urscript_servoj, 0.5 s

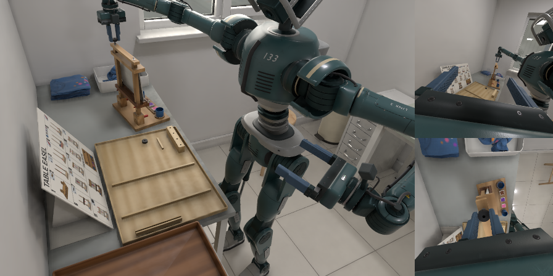R joints 105 76 -88 52 -98 106 -121, 395 -666 372, 0 0 -100, -99 -11 0, 24. L joints 88 114 -100 108 8 78 -104, 301 380 443, 34 -93 14, -94 -35 0, 110. Torso joints 500. Base. Camera 750 706 876, -43 -66 -61, -86 51 6
servoj([1.8383, 1.3217, -1.5284, 0.8994, -1.7112, 1.8488, -2.1196]) # right
rq_move(199) # right
servoj([1.5359, 1.9954, -1.7455, 1.8763, 0.1369, 1.3661, -1.8082]) # left
rq_move(0) # left
set_torso([0.500])
set_base([0.000, 0.000, 0.0000])

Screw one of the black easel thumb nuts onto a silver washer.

servoj([1.8309, 1.3240, -1.5292, 0.9033, -1.7072, 1.8419, -2.1170]) # right
rq_move(255) # right
